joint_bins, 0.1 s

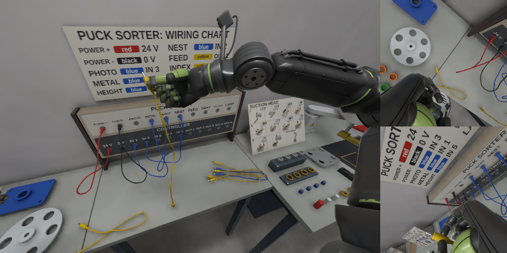R joints 124 56 -94 122 100 -33 140, 423 -16 502, 2 100 -1, 81 -2 -59, 1, tips 17 33 108, 19 53 110, 6 45 63, -10 44 56, -22 42 51. L joints 55 91 -30 117 119 -89 105, 349 300 326, -4 -87 -49, -37 -44 82, 14, tips 17 -26 106, 17 -68 108, 7 -44 74, -10 -40 66, -21 -39 59. Torso joints 474. Base. Head -17 36. Camera 106 -23 608, 77 -24 -59, -29 -96 0

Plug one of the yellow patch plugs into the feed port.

125 129 126 123 128 123 123 0 128 128 128 128 128 128 128 128 128 128 128 128 128 128 128 128 128 128 128 128 128 128 38 128 128 128 128 128 128 128 128 128 128 128 128 128 128 128 128 128 128 128 128 128
